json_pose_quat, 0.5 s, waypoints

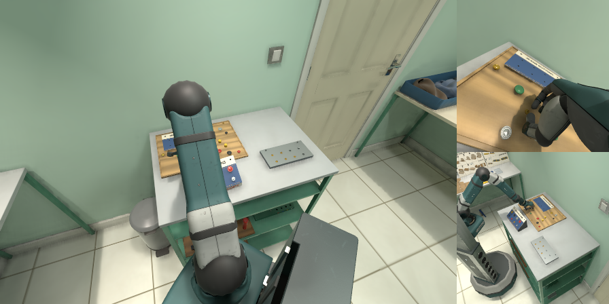R 479 -375 13, 10 8 -99, 60 -80 0, 4, tips 17 33 106, 18 61 108, 6 43 74. Base. Head -60 46. Camera -20 103 748, 35 -60 -72, -87 -50 0
{"arm": {"position": [0.479, -0.375, 0.013], "rotation": [0.021, -0.947, -0.314, -0.058], "gripper": 0.004, "thumb": [0.017, 0.033, 0.106], "index": [0.018, 0.061, 0.108], "middle": [0.006, 0.043, 0.074]}, "base": [0.000, 0.000, 0.000], "head": [-1.049, 0.800]}

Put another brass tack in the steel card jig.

{"arm": {"position": [0.486, -0.375, 0.003], "rotation": [0.021, -0.946, -0.318, -0.057]}}
